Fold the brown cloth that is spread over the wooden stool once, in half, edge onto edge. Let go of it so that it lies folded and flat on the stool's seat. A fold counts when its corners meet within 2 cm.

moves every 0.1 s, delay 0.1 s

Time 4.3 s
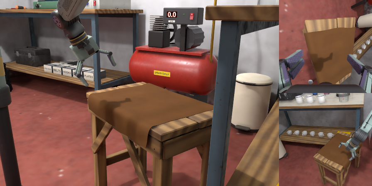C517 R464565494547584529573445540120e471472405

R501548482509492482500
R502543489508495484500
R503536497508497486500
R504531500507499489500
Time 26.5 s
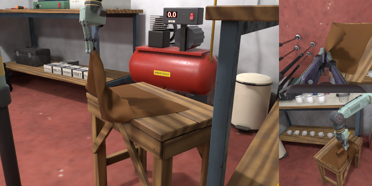C517 R456536500494598479580517557002e470457425

hold
hold
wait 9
R505501503
R511503508501500499500
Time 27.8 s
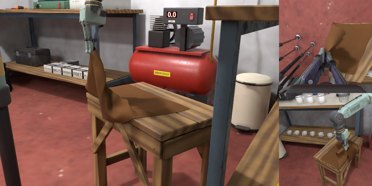C517 R456536500494598479580517557002e470458425

R520506515501500498500
R527509520502500498500
R530516521502501498500e498508517
R529523521502500497500
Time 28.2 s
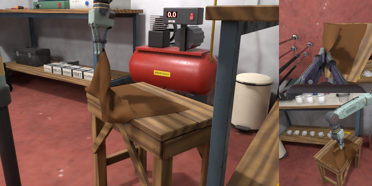C517 R466540507496598481581514557002e470461431

R529528521502500497500
R527531519502500497500
R526532518
R525531517502500498500
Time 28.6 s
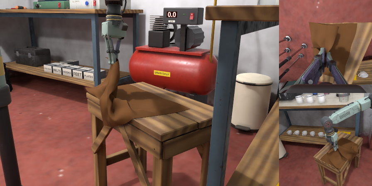C517 R478552515499598482581511557002e468469439

R524530516502500498500
R522527515e492514519
R520524513e491512519
R518521511e492515519
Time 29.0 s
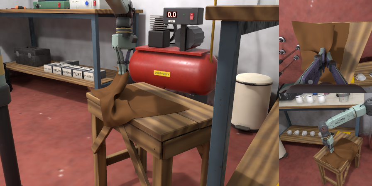C517 R487563521500599483582510557002e465476448

R513516508e494513514
R508510506
R504504503
hold
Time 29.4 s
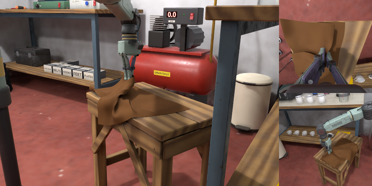C517 R491568524500599484582509557002e463480452

hold
R500500500500500499500
hold
hold
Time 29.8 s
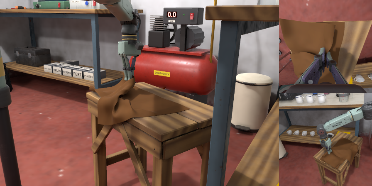C517 R491568524501599484582508557002e463480452

hold
hold
hold
hold
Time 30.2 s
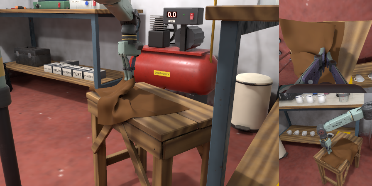C517 R491568524501599484582508557002e463480452

hold
R498493498
R494485496500500501500
R488472492499500501500
R482465488499500502500
R476459484498500503500e510472478
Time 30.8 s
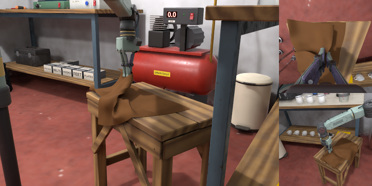C517 R487560521501599483581509557002e466474446

R471459480498500503500
R466461477497500503500
R462467473497500504500
R458476470496500505500e505483474
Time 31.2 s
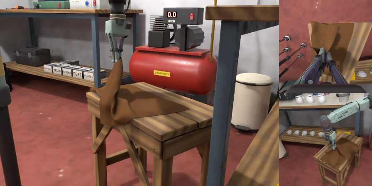C517 R475544513498598481581513557002e469464435

R456486468496500506500e504488477
R457500469496500506500e503496482
R459511471496500506500
R463520474496500505500
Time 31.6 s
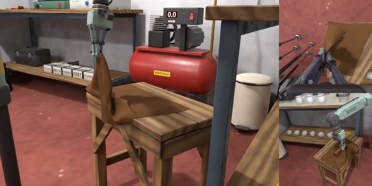C517 R457540500491597477580521557002e470461426

R469525478497501504500
R478522485498501503500
R486515490
R493507495499500502500
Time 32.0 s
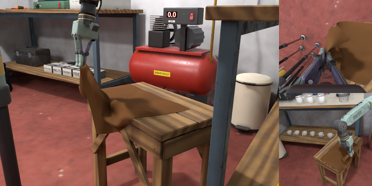C517 R446549493487596474579526555002e471466423

hold
hold
R500500500
hold
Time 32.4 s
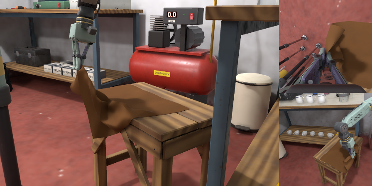C517 R445550492486595473579528555002e471467423

hold
hold
hold
hold
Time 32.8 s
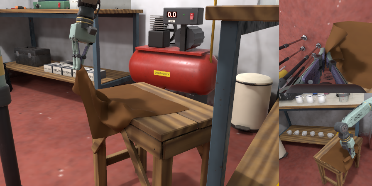C517 R445550492485595473579528555002e471467423

hold
hold
hold
hold
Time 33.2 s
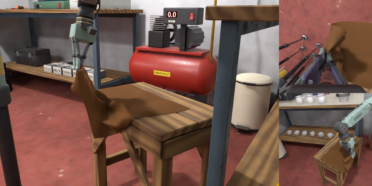C517 R445550492485595473579528555002e471467423

hold
hold
hold
hold
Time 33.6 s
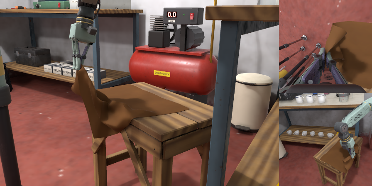C517 R445550492485595473579528555002e471467423

hold
hold
hold
hold
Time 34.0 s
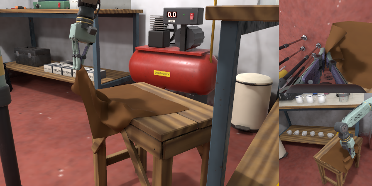C517 R445550492485595473579528555002e471467423

hold
hold
hold
hold
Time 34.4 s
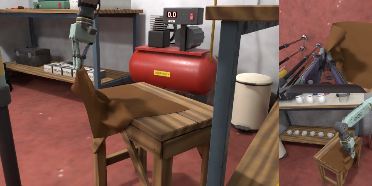C517 R445550492485595473579528555002e471467423

hold
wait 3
R505503504
R511507508500500499500e499500508
R519512514
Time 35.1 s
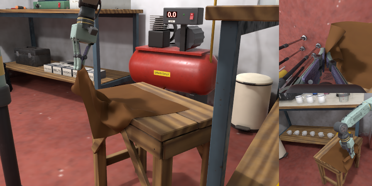C517 R447551493486595473579527555002e471468424

R527516520501500499500
R533519523502500499500
R536519525502500498500e496512521
R537518526e494510525
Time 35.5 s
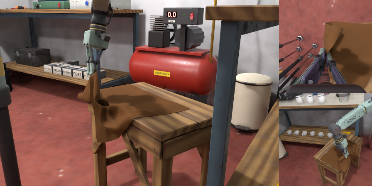C517 R459558502487596474579526555002e470472432

R537517527502499497500
R537516526
R535514526502500497500
R535511525
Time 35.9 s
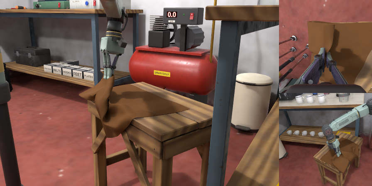C517 R474565513489596475580523556002e466478443

R533510523502500498500
R529508520
R526506518
R520505514
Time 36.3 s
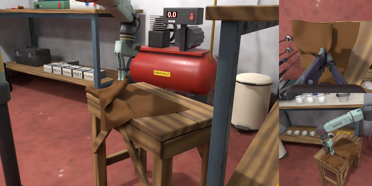C517 R487568521490597477580522556002e460483455

R513503510
R507501505
hold
hold
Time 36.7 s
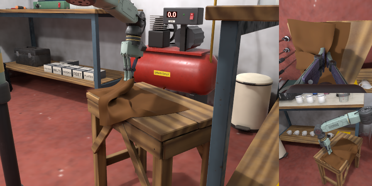C517 R491569523490597477580521556002e457484460

R500500500500500499500
hold
hold
hold
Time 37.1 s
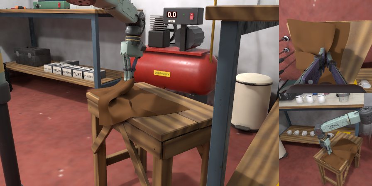C517 R491569523491597477580521556002e457484460

hold
hold
hold
hold
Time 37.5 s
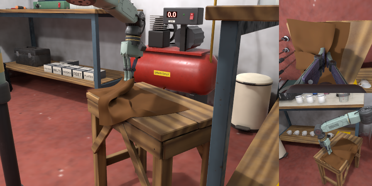C517 R491569523491597477580521556002e458484460

hold
hold
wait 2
R502502501
R503504503
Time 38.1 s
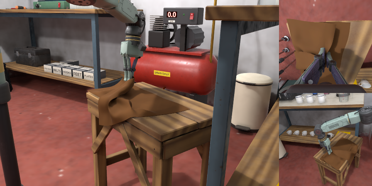C517 R491569524491597477580521556002e457484460

R505506505
R507507506501500499500
R508508506501500498500
R507509505501500498500
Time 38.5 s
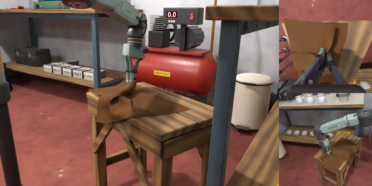C517 R493572526492597478580520556002e453487465

R505507504501499498500
R503505503
R502502501501500499500
hold
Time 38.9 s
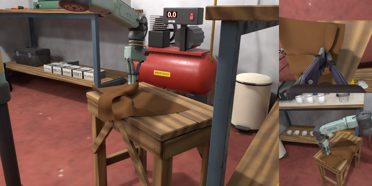C517 R495574527494597479580518557002e451488468

hold
hold
hold
R500500500500500500520
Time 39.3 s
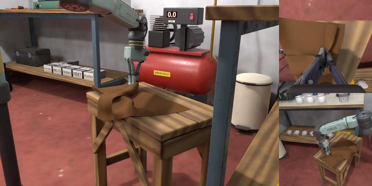C517 R495574527494598479581517557002e452488467

hold
hold
hold
hold
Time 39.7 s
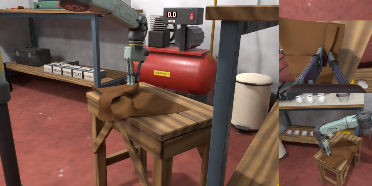C517 R495574527494598479581517557022e452488467

hold
R502500501
R504500503501500498500
R507500506502500497500
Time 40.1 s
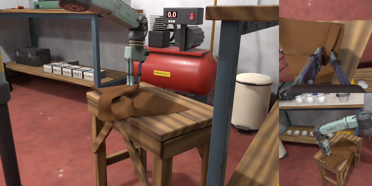C517 R496574527495598479581516557022e451488468

R511500508504500495500
R513498509504500494500
R514494510505500493500
R512485510506500492500
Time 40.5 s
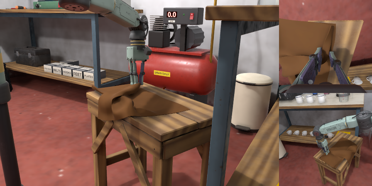C517 R501573531503599485582507557022e451487468

R510474506506500492500
R504467500507500491540e529470463
R495466492507500491540e530466455
R487470483508500492540e528466447
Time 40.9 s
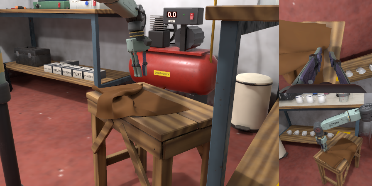C517 R502561531516599494581490557029e462476453

R478478475508500493540
R472484469508499493540
R465488462510499492540
R460490455511499491540
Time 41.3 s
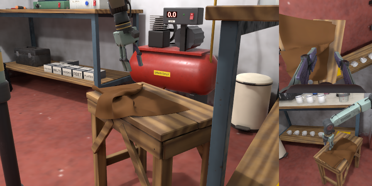C517 R491553519528596507579473556063e470466429

R456497451512499490540e505484438
R456506452512498489540
R458517455512498489539
R460525458513498489500
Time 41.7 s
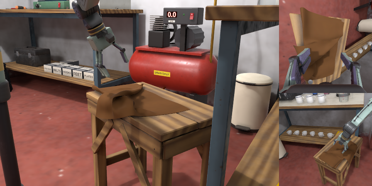C517 R473555499543587524571451551099e471464406

R467532465513498488500
R476537475512498488500
R486541485510499487500
R493545492510500487500
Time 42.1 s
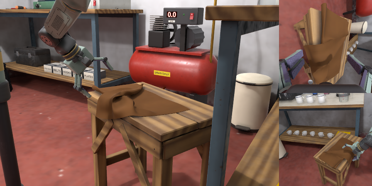C517 R463570488556573539559431542120e468483394

R498539496508500489500
R500528498505500492500
R500516499503500496500
R500506500
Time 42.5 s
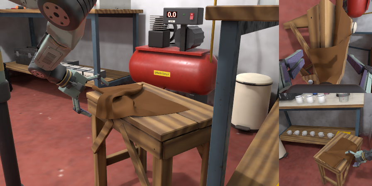C517 R462582487564562545551421535120e463497394

hold
hold
hold
R501500500500500499500
R502504500501500497500e502505503
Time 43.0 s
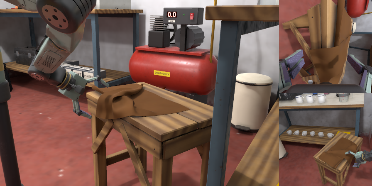C517 R462582487565561545550421535120e463498394

R503508500503500495500e502508506
R507511501505500492500e498514505
R509512504507500490500e493519504
R510511505507500491500e493518504
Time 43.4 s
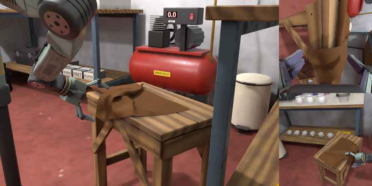C517 R465586488571551549542414530120e463503396

R511507507506500493500
R511501507504500495500
R509497506
R506492504
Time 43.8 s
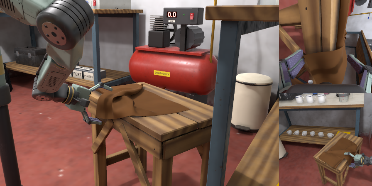C517 R469588490574542552535409524120e461506397

R502489502
R499488500500500499500
R499487499
R498487498
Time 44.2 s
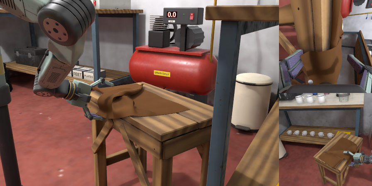C517 R469583491574542552534409524120e462504397

R498487498
R498490499
R499493499
hold
